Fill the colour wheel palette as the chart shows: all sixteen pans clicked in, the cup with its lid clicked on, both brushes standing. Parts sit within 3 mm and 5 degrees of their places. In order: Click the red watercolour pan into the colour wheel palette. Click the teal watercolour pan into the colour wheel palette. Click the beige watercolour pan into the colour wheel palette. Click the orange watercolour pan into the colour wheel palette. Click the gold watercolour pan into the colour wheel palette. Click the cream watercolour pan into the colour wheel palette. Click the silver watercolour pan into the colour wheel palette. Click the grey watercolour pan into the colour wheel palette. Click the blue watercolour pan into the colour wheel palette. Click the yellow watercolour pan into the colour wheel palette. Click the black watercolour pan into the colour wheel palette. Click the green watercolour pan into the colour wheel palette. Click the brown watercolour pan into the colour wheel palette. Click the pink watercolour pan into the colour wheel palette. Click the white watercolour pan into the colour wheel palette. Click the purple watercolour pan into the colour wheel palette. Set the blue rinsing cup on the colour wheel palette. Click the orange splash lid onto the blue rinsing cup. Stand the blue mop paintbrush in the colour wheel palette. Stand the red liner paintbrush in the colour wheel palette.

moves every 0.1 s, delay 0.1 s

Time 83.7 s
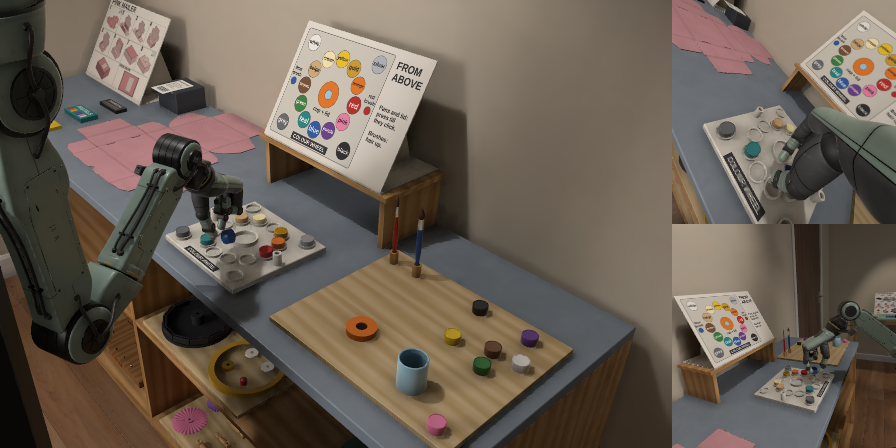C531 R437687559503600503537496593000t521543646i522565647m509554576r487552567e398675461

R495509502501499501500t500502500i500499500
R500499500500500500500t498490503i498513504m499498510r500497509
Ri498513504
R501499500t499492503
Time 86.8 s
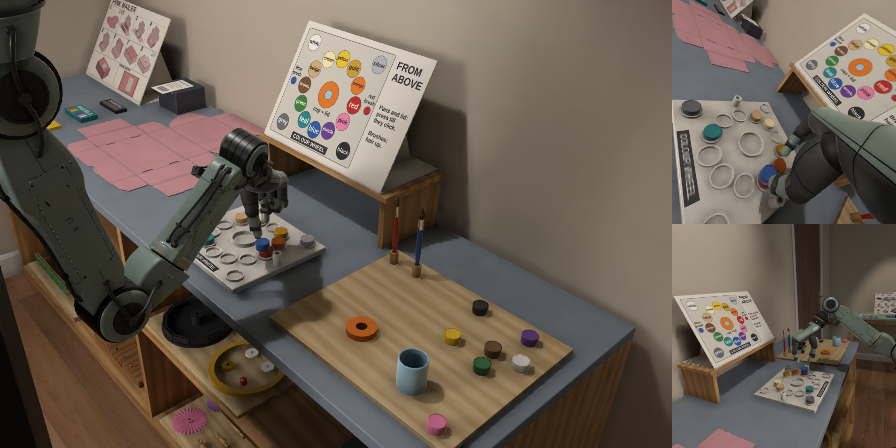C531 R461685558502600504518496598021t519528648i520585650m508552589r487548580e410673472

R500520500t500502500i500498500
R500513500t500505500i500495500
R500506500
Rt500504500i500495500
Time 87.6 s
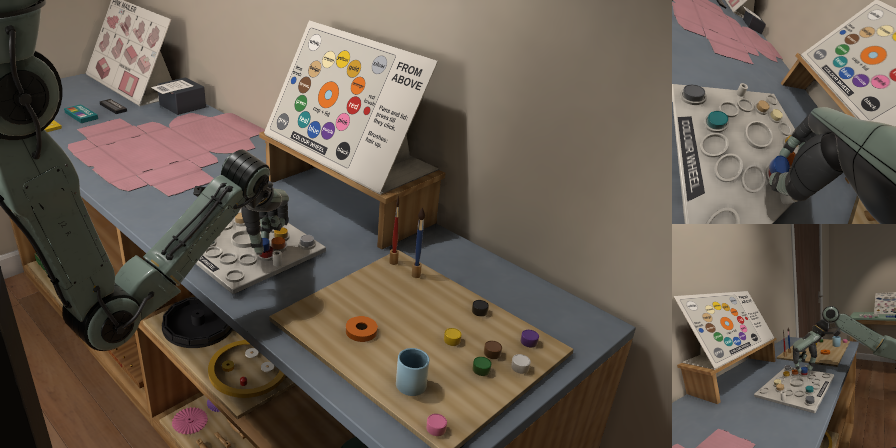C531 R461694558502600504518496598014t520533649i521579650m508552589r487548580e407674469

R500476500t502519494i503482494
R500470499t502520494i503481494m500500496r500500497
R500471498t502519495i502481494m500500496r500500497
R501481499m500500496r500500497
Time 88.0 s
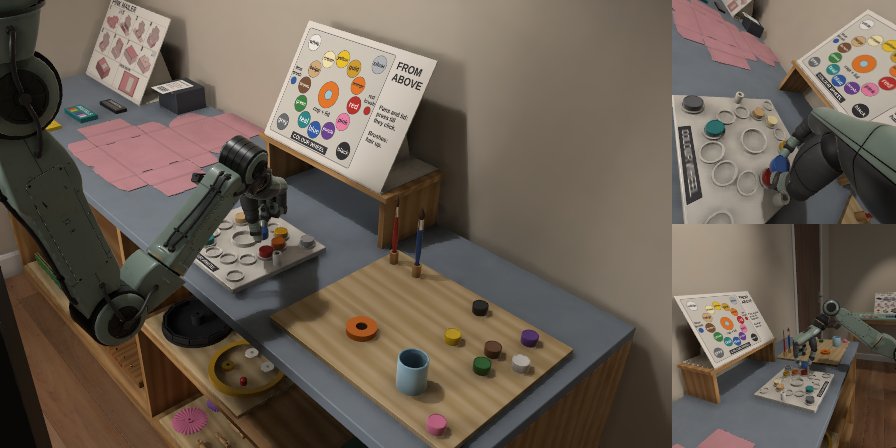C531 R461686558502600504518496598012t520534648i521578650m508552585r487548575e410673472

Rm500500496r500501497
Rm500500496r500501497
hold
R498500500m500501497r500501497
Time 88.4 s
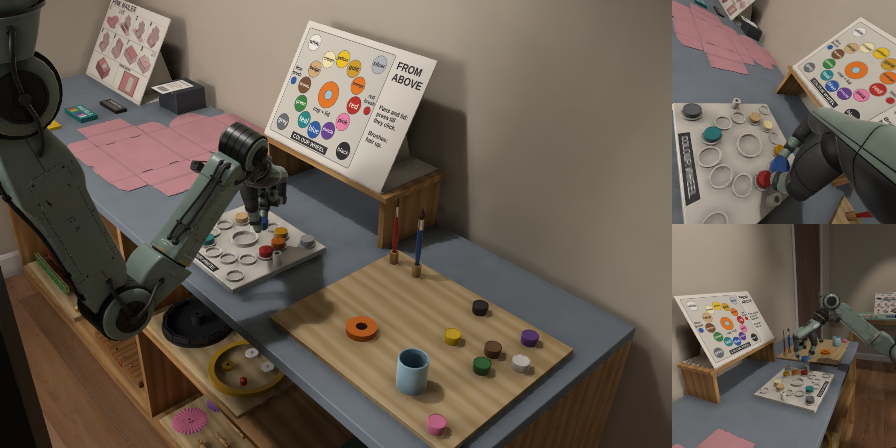C531 R461681558502600504518496598012t520534648i521578650m508552579r487549571e412673474

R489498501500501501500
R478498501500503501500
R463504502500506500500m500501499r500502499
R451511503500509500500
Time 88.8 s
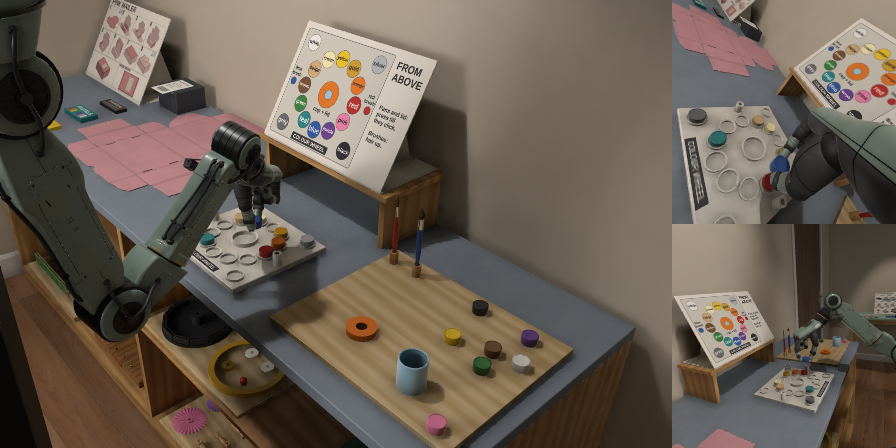C531 R456680558501600504521496598012t520534648i521578650m508553576r487550568e409673473

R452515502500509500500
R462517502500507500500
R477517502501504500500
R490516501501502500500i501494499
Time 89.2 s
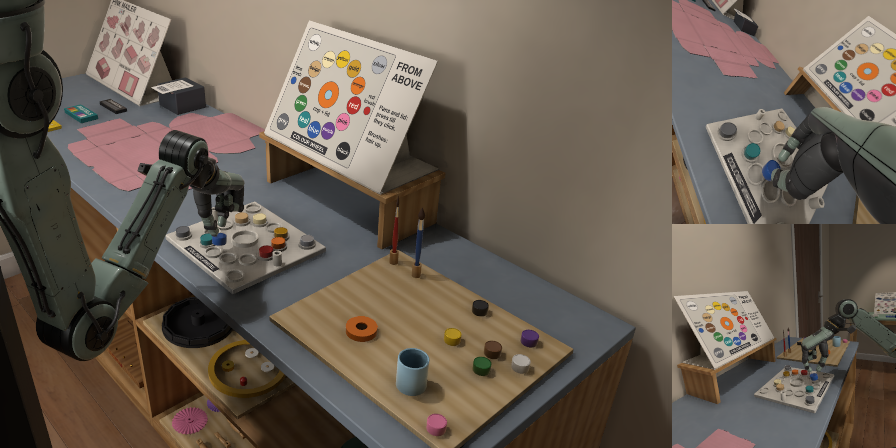C531 R437686559502600503533496594000t521546645i523565646m508554576r487552568e398675462

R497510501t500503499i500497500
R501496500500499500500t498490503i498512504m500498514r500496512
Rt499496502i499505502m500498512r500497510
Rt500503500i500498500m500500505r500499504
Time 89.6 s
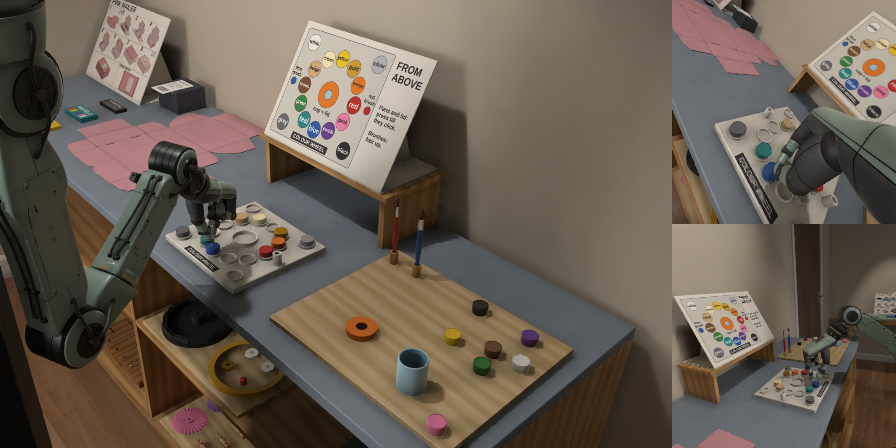C531 R434690559502600504534495594000t521547646i522565647m508553579r487550570e396676459

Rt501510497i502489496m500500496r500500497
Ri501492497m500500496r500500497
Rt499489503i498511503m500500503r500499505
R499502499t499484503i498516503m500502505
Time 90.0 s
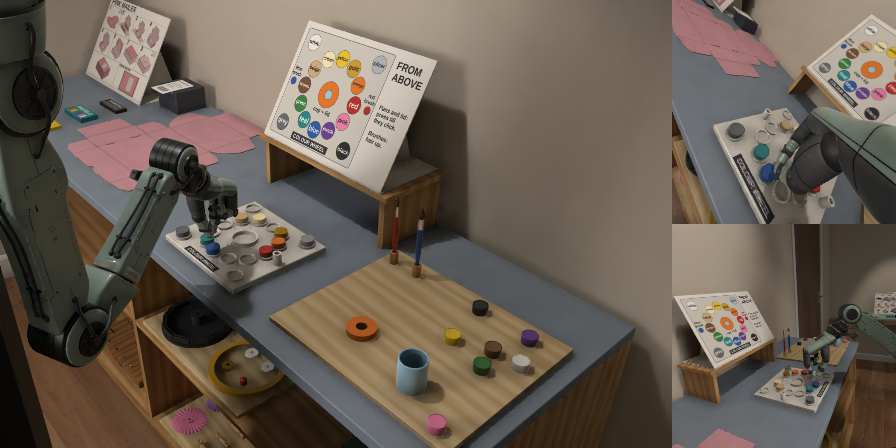C531 R434689559502600504534495594000t520549645i523564647m508552583r487549574e397676460

R499503499t499483503i497517503
R500503499t500488501i499512501m500500503
R500505499i499506500
R500508500
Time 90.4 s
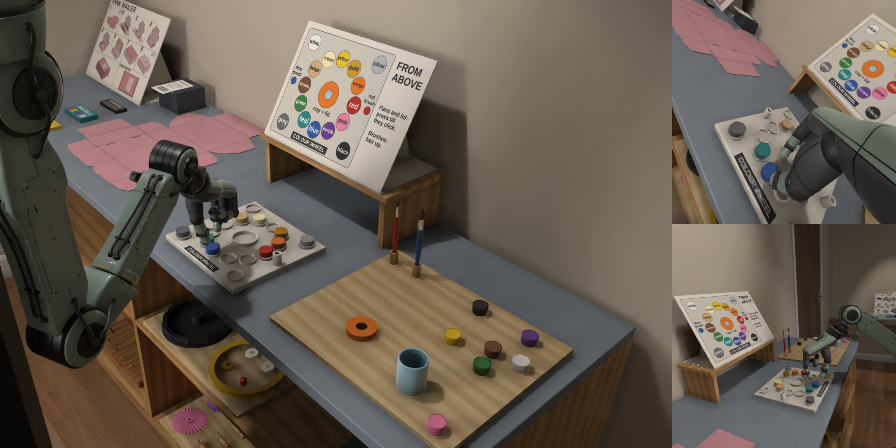C531 R434690559502600504534495594018t519531649i520582650m508554588r487548580e396676459

R501511500
R501512500t500499500
R501513500
R500511500
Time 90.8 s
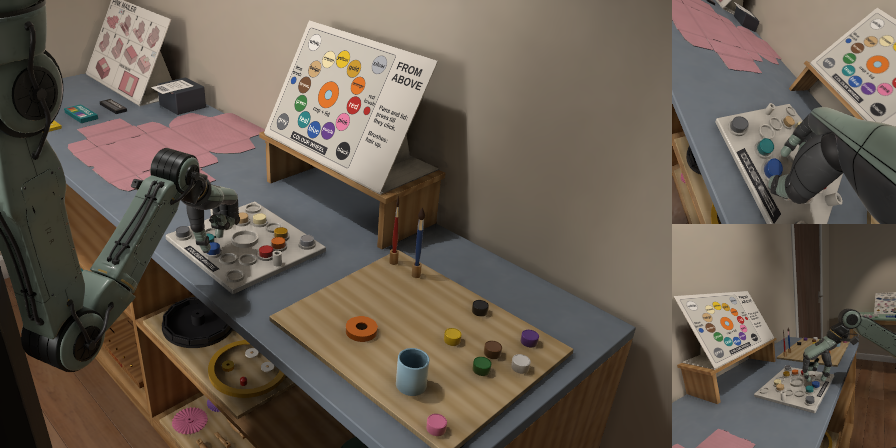C531 R434694559502600504534496594021t519528649i520584650m508553589r487548580e395676457

R500509500
R500506500
R500504500t500503500i500498500
Rt500506500i500496500
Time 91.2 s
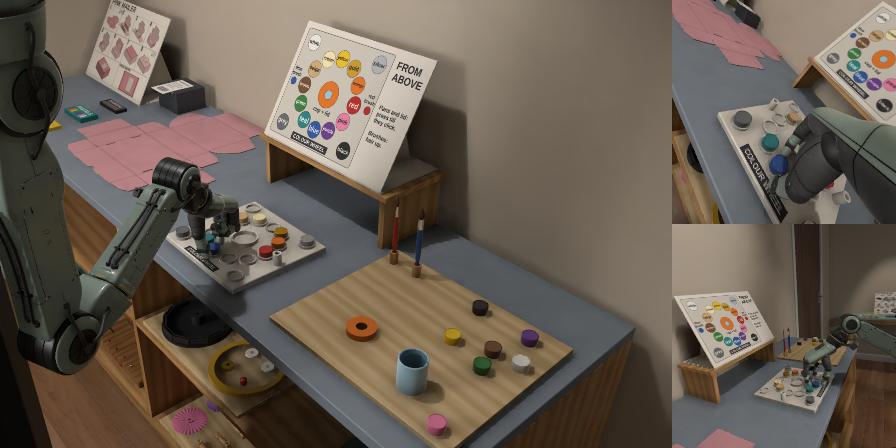C531 R435699559502600504534496594022t519528649i520584650m508553589r487548580e394676455

R499501500i500496500
Rt500505500i501495500
Rt500499500i500495500
Rt501505499i501495499r500500499
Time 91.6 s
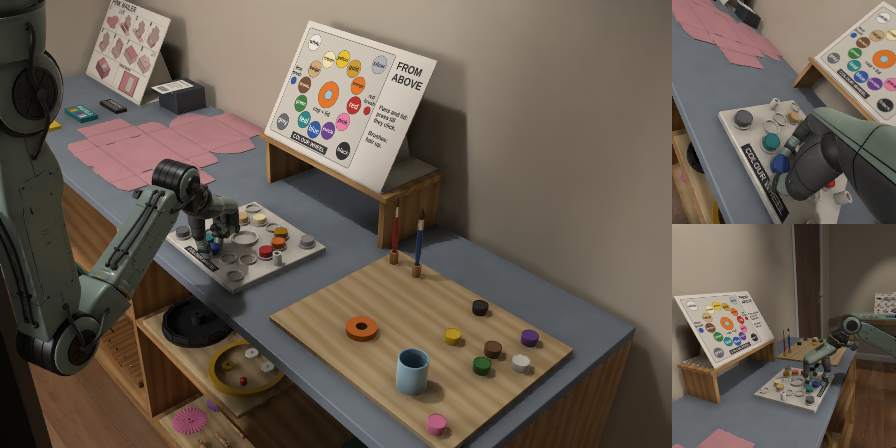C531 R434699559502600504534495594015t519533649i520581650m508553589r487548580e394676455

Rt501507498i501494498m500500498r500501498
R500502499t501509498i501493498m500500496r500500497
R501503499t501509498r500500497
R501504500t501509498i501491498m500500496r500500497
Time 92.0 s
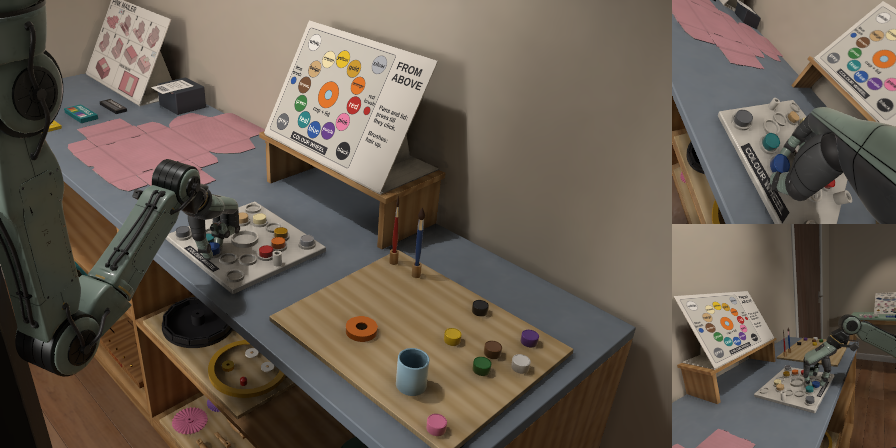C531 R434699559502600504534495594013t519534648i520579650m508553586r487548577e394676455

R500505500t500510498i501490498m500500497r500501497
R500506500t501511498i502489498m500500497r500501497
Rt501512497i502488497m500500497
Rt501513497r500501498
Rt501514497i502487497m500500498r500501498
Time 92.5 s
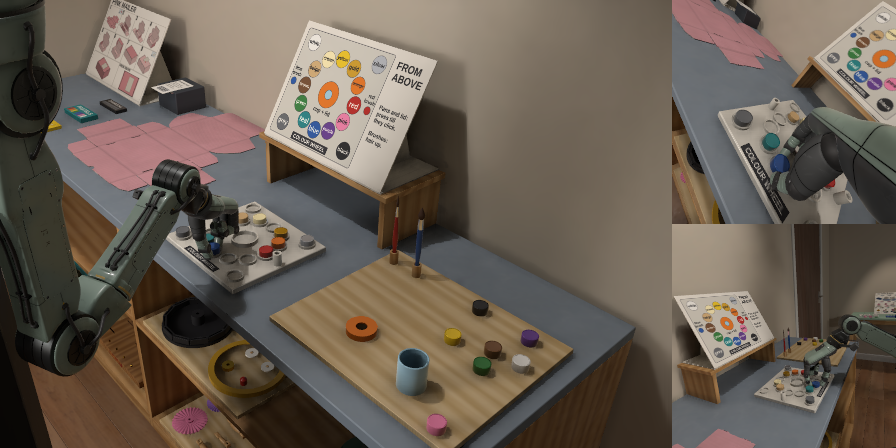C531 R434699559502600504534495594013t519534648i521579650m509553582r487550573e394676455

Rt501515496i502486496r500501498
Rt501516496i502485496m500500498r500500498
Rt502517496i502484496
R500503500t502518495i503483495m500501498r500500498
R499501500
R499499501t502520494i503481494m500501498r500501499
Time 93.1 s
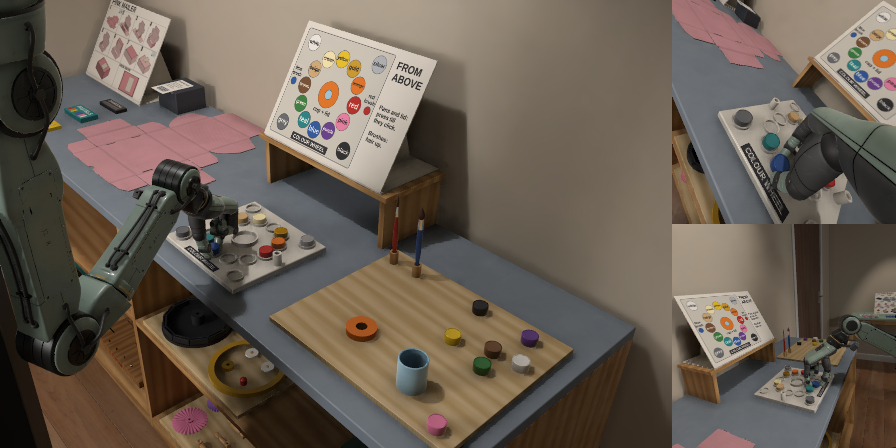C531 R434699559502600504534495594012t519535648i521579650m509554578r487550569e394676455

R499498501
R499498500m500500498r500501499
Rt502513497i501487497
Rt502508498i501491498r500501499
